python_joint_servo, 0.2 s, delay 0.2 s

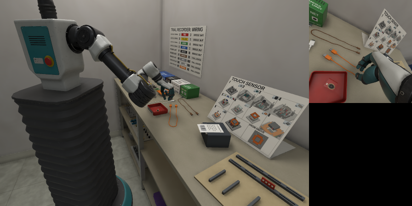R joints -16 47 121 8 -102 97, 312 -479 122, 0 0 -100, 17 -99 0, 11, tips 15 34 124, 24 60 125, 6 60 126, -10 40 66, -21 39 60. Torso joints 458. Base. Camera -671 -660 534, 88 24 -41, 26 -97 -1
arm.servo_j([-0.287, 0.822, 2.114, 0.139, -1.780, 1.686])
arm.gripper.move(0.011)
arm.move_thumb(0.015, 0.034, 0.124)
arm.move_index(0.024, 0.060, 0.125)
arm.move_middle(0.006, 0.060, 0.126)
arm.move_ring(-0.010, 0.040, 0.066)
arm.move_little(-0.021, 0.039, 0.060)
torso.move(0.458)
base.move(0.000, 0.000, 0.000)

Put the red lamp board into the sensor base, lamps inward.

arm.servo_j([-0.277, 0.808, 2.112, 0.128, -1.787, 1.673])
arm.move_thumb(0.015, 0.034, 0.125)
arm.move_index(0.023, 0.059, 0.125)
arm.move_ring(-0.010, 0.040, 0.065)
base.move(-0.065, -0.030, -0.111)
